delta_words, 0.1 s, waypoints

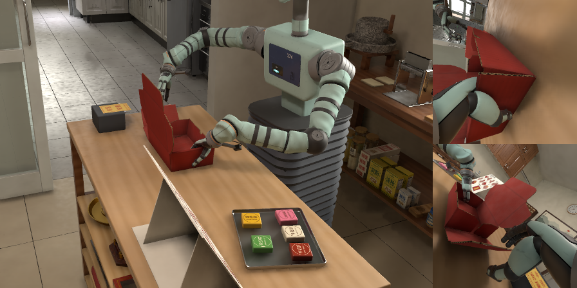R -181 765 1883, -6 91 -41, -26 -41 -88, 47, tips 13 10 104, 18 69 105, 3 69 105. L -38 861 1518, -40 87 -29, 55 -2 -83, 3, tips 6 -33 103, 14 -48 102, 3 -50 103. Base. Camera 877, 2 46 89, 100 -5 0

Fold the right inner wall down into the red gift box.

R left 8 down 40 away 23 tipnear 2 cw 1 tipright 1 open 1t500500500i500500500m500500500 L down 9 tipleft 1 close 3t511468481i502513494m501507497 B500500500
